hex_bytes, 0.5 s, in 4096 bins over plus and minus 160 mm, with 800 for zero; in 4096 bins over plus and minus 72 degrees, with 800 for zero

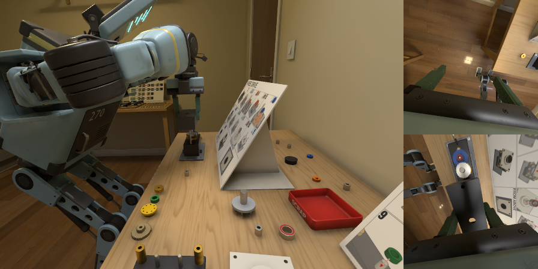R -51 129 603, 0 100 0, 100 0 -6, 55. L -63 49 1125, 0 100 0, -5 0 -100, 110. Base. Camera 297, -1 30 95, 100 5 0

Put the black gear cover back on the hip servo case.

B2E7E480B80080080095F800800800800800800000800800800
